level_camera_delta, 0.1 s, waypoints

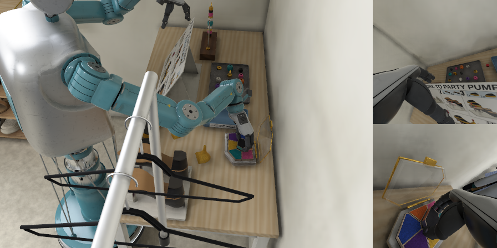R 221 1016 886, 0 100 -1, 39 -1 -92, 46, tips 15 17 124, 21 77 126, 4 77 125. L -41 719 1277, 0 100 0, -83 0 -56, 96, tips 15 12 123, 21 -106 124, 4 -106 125. Base. Camera 1064, 0 72 70, 100 0 0

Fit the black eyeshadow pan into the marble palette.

R500500500502500500486t500512498i500492499m500495499 L500500500 B500500500
